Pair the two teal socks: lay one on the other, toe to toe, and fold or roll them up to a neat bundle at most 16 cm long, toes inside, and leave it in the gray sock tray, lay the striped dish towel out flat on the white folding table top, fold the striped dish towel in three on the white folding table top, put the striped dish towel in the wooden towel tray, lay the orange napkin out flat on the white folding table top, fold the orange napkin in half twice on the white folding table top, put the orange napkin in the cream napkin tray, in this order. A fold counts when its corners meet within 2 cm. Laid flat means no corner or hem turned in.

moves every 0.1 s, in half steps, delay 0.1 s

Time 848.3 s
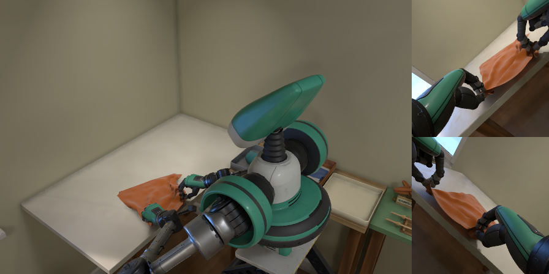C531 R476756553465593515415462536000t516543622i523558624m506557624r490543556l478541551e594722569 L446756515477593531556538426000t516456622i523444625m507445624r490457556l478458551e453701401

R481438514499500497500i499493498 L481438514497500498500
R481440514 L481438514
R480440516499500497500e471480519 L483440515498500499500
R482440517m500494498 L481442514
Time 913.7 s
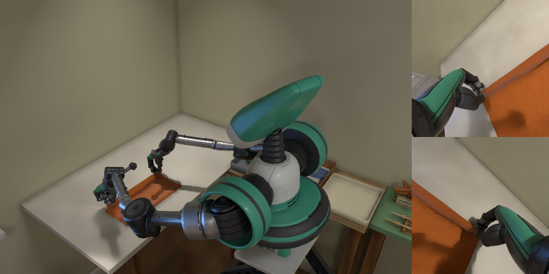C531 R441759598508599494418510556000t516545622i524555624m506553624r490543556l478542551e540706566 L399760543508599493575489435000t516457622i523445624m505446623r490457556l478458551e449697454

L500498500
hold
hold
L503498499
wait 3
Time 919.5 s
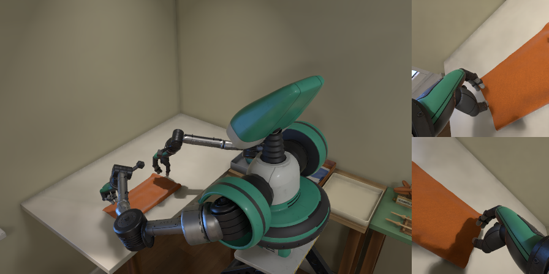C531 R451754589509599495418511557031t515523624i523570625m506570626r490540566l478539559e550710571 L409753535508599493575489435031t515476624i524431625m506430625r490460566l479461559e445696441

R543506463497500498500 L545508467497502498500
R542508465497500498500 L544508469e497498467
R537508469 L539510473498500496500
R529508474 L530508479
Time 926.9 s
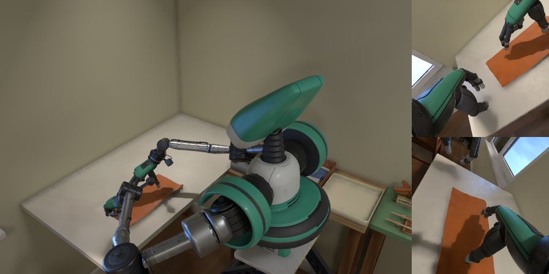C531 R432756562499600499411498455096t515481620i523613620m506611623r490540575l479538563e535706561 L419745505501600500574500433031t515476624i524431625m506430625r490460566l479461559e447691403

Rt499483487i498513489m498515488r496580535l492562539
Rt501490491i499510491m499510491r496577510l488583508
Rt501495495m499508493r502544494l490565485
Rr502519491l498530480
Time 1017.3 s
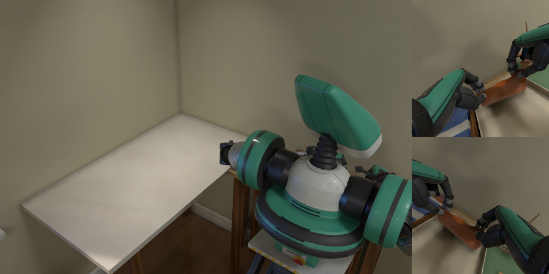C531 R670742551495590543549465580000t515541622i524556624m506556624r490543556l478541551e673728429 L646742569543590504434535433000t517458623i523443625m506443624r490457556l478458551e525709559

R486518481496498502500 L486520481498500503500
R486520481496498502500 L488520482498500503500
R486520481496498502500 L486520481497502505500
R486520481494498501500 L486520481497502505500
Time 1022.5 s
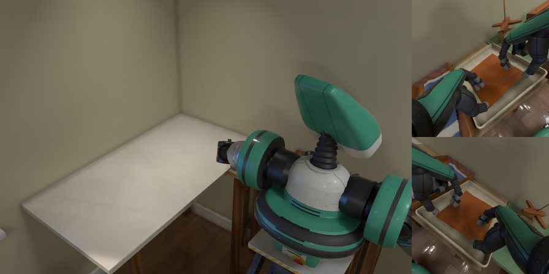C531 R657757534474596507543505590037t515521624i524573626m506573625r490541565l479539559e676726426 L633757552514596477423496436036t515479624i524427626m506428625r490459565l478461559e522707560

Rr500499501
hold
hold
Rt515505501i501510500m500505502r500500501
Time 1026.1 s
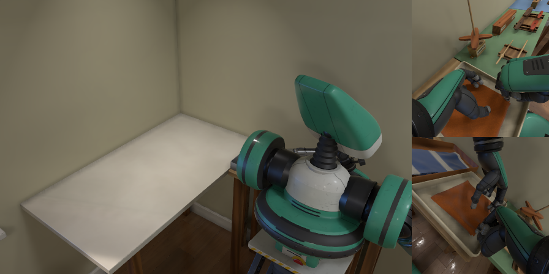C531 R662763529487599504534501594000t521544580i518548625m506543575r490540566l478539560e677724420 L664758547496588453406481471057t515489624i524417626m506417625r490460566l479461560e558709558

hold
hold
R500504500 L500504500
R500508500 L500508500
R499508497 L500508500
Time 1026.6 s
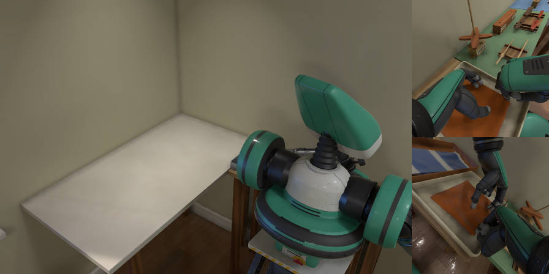C531 R662764529487599504535501594000t521544580i518548625m506543575r490540566l478539560e677724420 L664759547496588453406481471057t515489624i524417626m506417625r490460566l479461560e558709558

R501506498 L500508500
R500506500 L500508500
R500506500 L500506500
hold
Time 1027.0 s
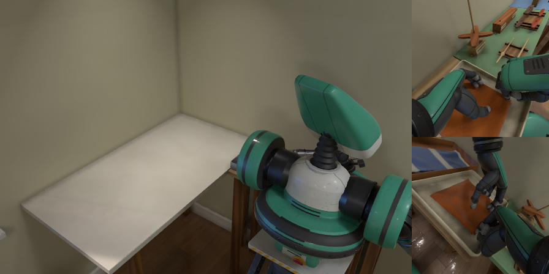C531 R662765529487599504534501594000t521544580i518548625m506543575r490540566l478539560e677724420 L664761547496588453406481471057t515489624i524417626m506417625r490460566l479461560e558710558

hold
R498500499
hold
hold
R500500500
Ri499500500
R500502500
hold
hold
R500504500
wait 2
R499502497
Ri499502500
hold
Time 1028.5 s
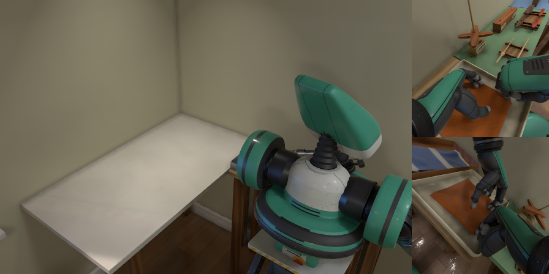C531 R662766528487599504534500594000t521544580i517547624m506543575r490540566l478539560e677724419 L664761547496588453406481471057t515489624i524417626m506417625r490460566l479461560e558710558

R500502500
Ri499503501
R500502500 L500502500
L500506500
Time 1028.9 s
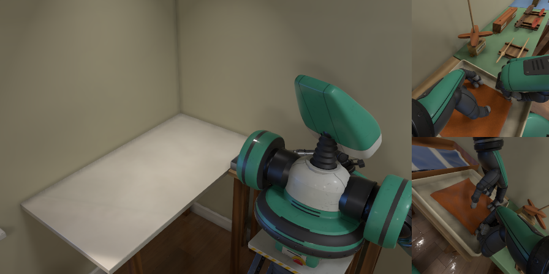C531 R662766528487599504535501594000t521544580i517546624m506543575r490540566l478539560e677724420 L664761547496588453406481471057t515489624i524417626m506417625r490460566l479461560e558710558

Ri499503501 L500508500
R500502500 L500506500
Ri499504501
L501500503
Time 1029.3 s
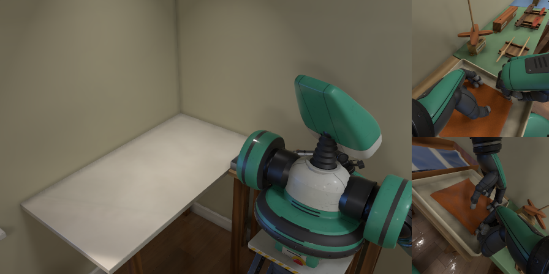C531 R662766528487599504535500594000t521544580i517547624m506543575r490540566l478539560e677724420 L664762547496588453406481471057t515489624i524417626m506417625r490460566l479461560e558710557

L502500504
L504500505
Ri499505501 L506500506
L505500508
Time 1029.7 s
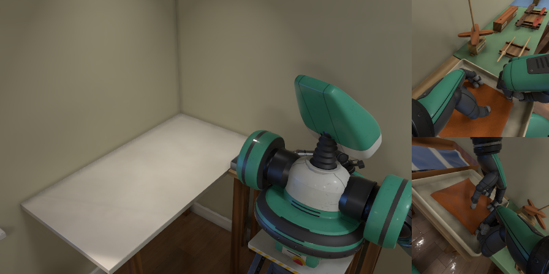C531 R662766528487599504535501594000t521544580i517547624m506543575r490540566l478539560e677724420 L664762547496588453406481471057t515489624i524417626m506417625r490460566l479461560e559710557

Ri499506502 L505500508
L506500506
L506500506
R500502500 L506500506m500499501
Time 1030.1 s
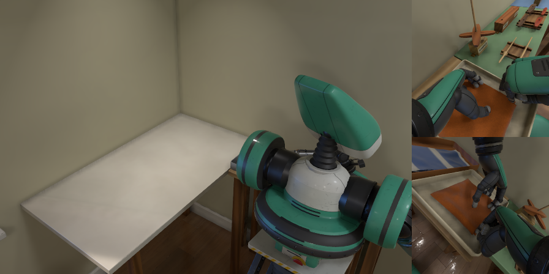C531 R662766528487599504534500594000t521544580i517548625m506543575r490540566l478539560e677724420 L665762549496588453406481471056t515489624i524417626m506418625r490460566l479461560e560710557

L504500505
Ri499503501
R500502500 Lm500498500
Ri499502500
hold
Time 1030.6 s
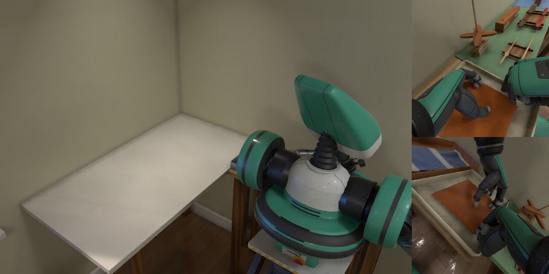C531 R662766528487599504534500594000t521544580i517550625m506543575r490540566l478539560e677724420 L666762550496588453406481471057t515489624i524417626m506418626r490460566l479461560e561710557

Ri499501500 Lm500498500
hold
L500502500
Ri500499500
hold
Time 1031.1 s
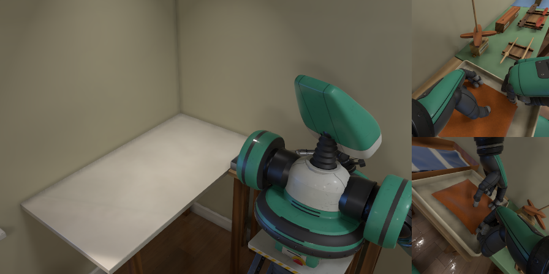C531 R662766529487599504535500594000t521544580i517550625m506543575r490540566l478539560e677724420 L666763550496588453406481471057t515489624i524417626m506417625r490460566l479461560e561710557

Ri500498500
hold
L500500500
R500500500 L500490500
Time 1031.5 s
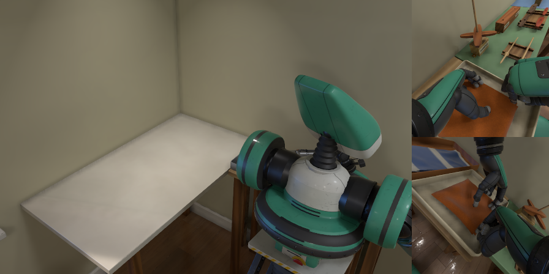C531 R662766529487599504535500594000t521544580i517548624m506543575r490540566l478539560e677724420 L666763550497588453406481471057t515489624i524417626m507417625r490460566l479461560e561710557

L500478500
R500502500 L502468501
L501466503502500501500m500501500
Ri499502501 L496470509503498502500
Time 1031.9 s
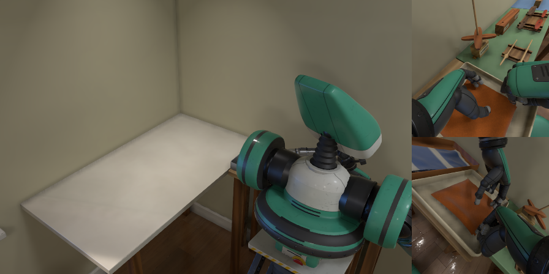C531 R662766529487599504535501594000t521544580i517546624m506543575r490540566l478539560e677724420 L666759550496588454406481471058t515489624i524417626m506416625r490460566l479461560e561709558

L494474520506498502500
L492478531506498502500
L489482538505496503500
Ri499502501 L489486543505498503500
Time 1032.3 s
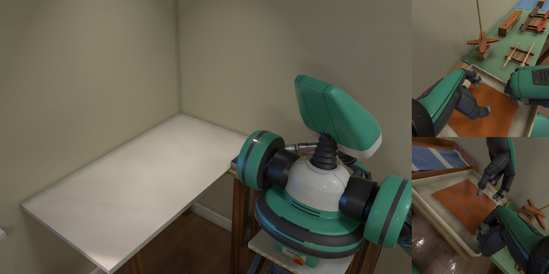C531 R662766529487599504535500594000t521544580i517547624m506543575r490540566l478539560e677724420 L665753554496590457407481469057t515489624i524417626m506417625r490460566l479461560e560706559

L488490545506498502500e493482510
L488494537
L491496528
L496500514502500501500
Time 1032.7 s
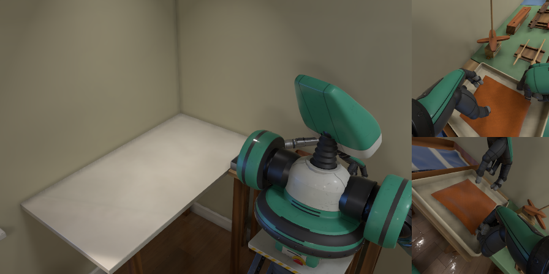C531 R662766529487599504535501594000t521544580i517547624m506543575r490540566l478539560e677724420 L662751563496592460408481467057t515489624i524417626m506417625r490460566l479461560e558703561

Ri499503501 L500500504
hold
hold
R500492500i499503501 L489492510501496498500t500503500i500497500m500498500
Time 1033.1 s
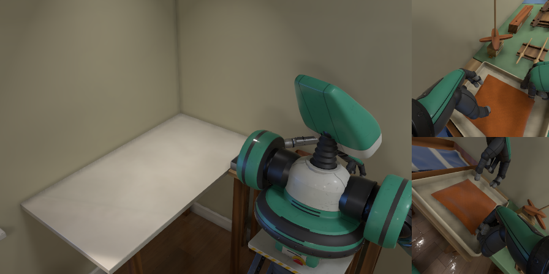C531 R662766529487599504535500594000t521544580i517547624m506543575r490540566l478539560e677724420 L662751565495592461408481466057t515489624i524417626m506417625r490460566l479461560e558702562

R501482498 L479486522502490497500t500509500i500491500m500492500
R500470500i500501500 L464480534504486498500t500514500i500486500m500487500
R499464502i500499500 L454476537505484496500t501517500i500484500m500483500
R499460502i500498499 L448478540505482496500t501515499m500484500
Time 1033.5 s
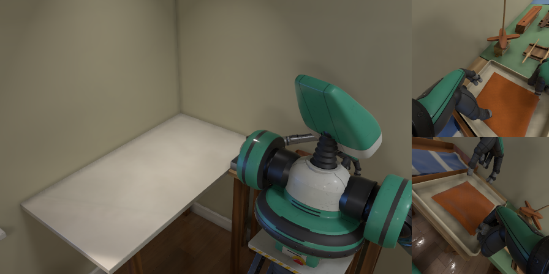C531 R662762528487599504534501594000t521544580i517549625m506543575r490540566l478539560e677723420 L656747570500593463410483459079t514500625i524406626m506407626r490460566l479461560e552702563

R498462499498504499500 L444484538505482496500i500492498
R499464497499506497500i500499500 L444486535503482495500t500504499
R499464497499506497500i500499500 L442486534505482496500
R499464497499506497500i500499500 L440488530505482496500e434484503
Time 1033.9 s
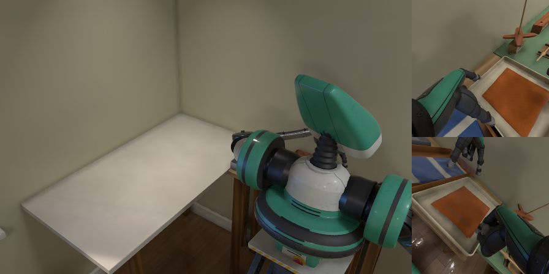C531 R662753528489599504538500593000t521544580i517548625m506543575r490540566l478539560e679722422 L643744580509594468417489445096t515512623i524398626m506394626r490460566l479461560e535700565

R499462497499506497500i500499500 L440488530505482496500
R498460499498508496500 L438490526506484499500
R500458500496510495500 L439488525506484502500
R499462502496512495500i500501500 L444490521506486502500
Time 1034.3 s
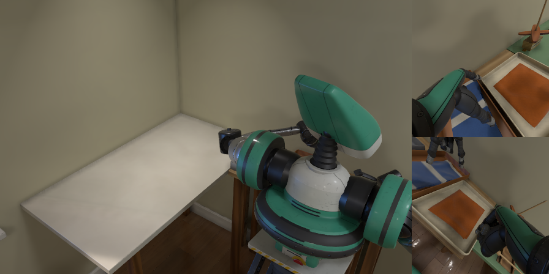C531 R662745528491600504543500591000t521544580i517547624m506543575r490540566l478539560e680722424 L631741585514595473424493435096t515512623i524399626m506394626r490460566l479461560e524697565

R499466502498510496500 L449492517504488500500
R497474501498508496500 L457492511503490502500
R498480499498506496500 L470494506503492502500
R500488500i500502501 L484498502
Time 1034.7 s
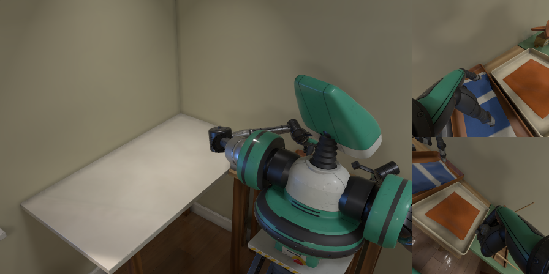C531 R662739528495600502549500587000t521544580i518546624m506543575r490540566l478539560e680721429 L621740588516596478430495428096t515512623i524399626m506394626r490460566l479461560e514694563

hold
hold
hold
Rt500500502i499504501
Rt499498518i498518504m500501511r500499505l500500501
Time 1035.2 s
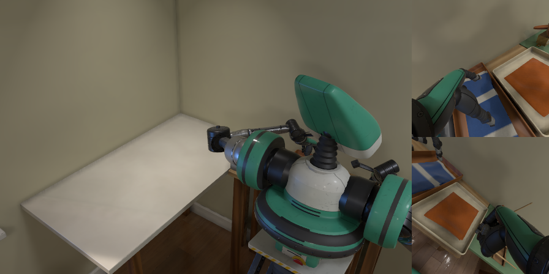C531 R662738528495600502550500587000t521544580i518548624m506543575r490540566l478539560e680721431 L620740588516596478431495428096t515512623i524399626m506394626r490460566l479461560e512693562

Rt497481538i500536504m499509531r500501524l501497514
Rt495458541i501546501m498538547r498527550l499510539
Rt495448525i504540497m498559538r497554550l495543547
Rt497462507i504526496m499553519r497563529l493565528
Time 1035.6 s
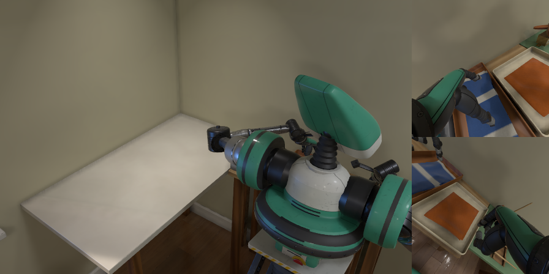C531 R662738528495600502549500587042t517518623i517586629m504564617r488550606l477539588e680721431 L620740588516596478431495428096t515512623i524399626m506394626r490460566l479461560e512693562

Rt499481498i503513497m500526502r500537507l496554504
Rt500493498m500510499r501517498l500523495
Rr501508498l500509495
hold
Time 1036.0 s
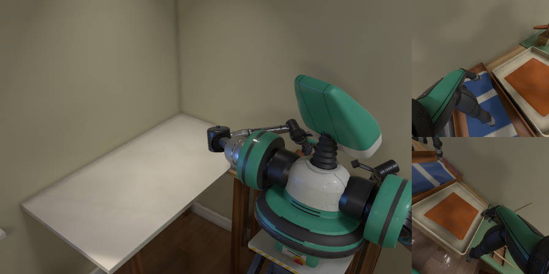C531 R662738528495600502549500587096t515489624i521604625m504603625r487600623l473599605e680721431 L620740588516596478431495428096t515512623i524399626m506394626r490460566l479461560e512693562

R501494498 L495492497
R500480496r500501500 L489478488503498502500
R500464493503502499500 L482462476505498503500
R498452492504504498500 L476448468508498503500
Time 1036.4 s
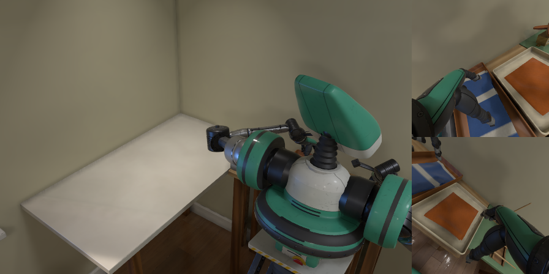C531 R662735527495600502550500587096t515488623i521604625m504606625r488607621l472601604e681721431 L618737587515597480432495427096t515512623i524399626m506394626r490460566l479461560e510691562

R498446492 L472440463509498504500
R500444493504502498500e514482516 L470440462508496505500
R500446493504502498500 L472442463507496504500
R501452491501502498500 L475446465505498503500
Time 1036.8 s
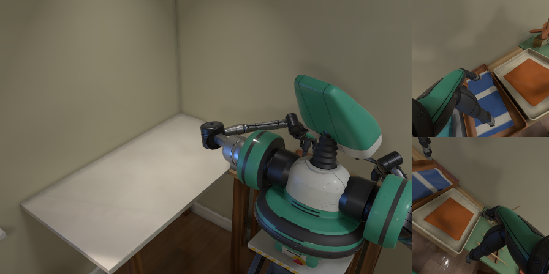C531 R662723526497600506552497586096t516488623i521604625m504606625r488607621l472601604e683717435 L612724579513598487434499425096t515512623i524399626m506394626r490460566l479461560e504685560

R500460493501502498500 L481456471505498503500
R500468496501502498500 L485466479
R499480497 L490478486502500504500
hold
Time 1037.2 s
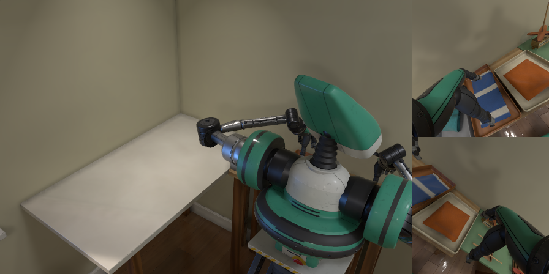C531 R662716525498600507553495585096t516488623i521604625m504606625r488607621l472601604e684716437 L608716574512599490435500424096t515512623i524399626m506394626r490460566l479461560e502683560

hold
hold
hold
hold
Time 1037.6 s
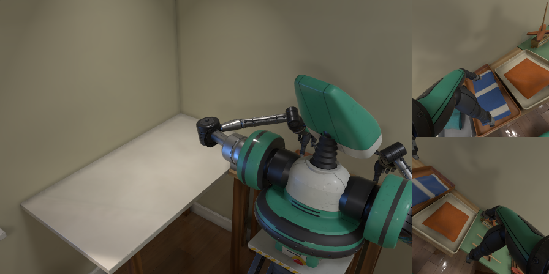C531 R662715524498600507553495585096t516488623i521604625m504606625r488607621l472601604e684716438 L608715573510599491435500424096t515512623i524399626m506394626r490460566l479461560e502682560

hold
hold
hold
hold
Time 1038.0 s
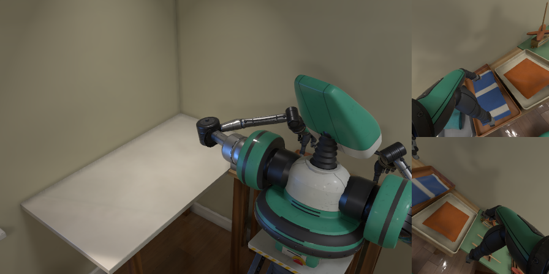C531 R662715524498600507553495585096t516488623i521604625m504606625r488607621l472601604e684716438 L608715573510599491435500424096t515512623i524399626m506394626r490460566l479461560e502682560

hold
hold
hold
hold
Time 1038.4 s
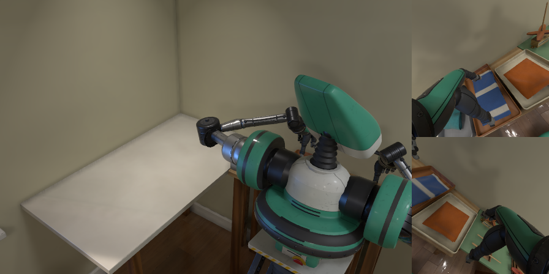C531 R662715524498600507553495585096t516488623i521604625m504606625r488607621l472601604e684716438 L608715573510599491435500424096t515512623i524399626m506394626r490460566l479461560e502682560

done
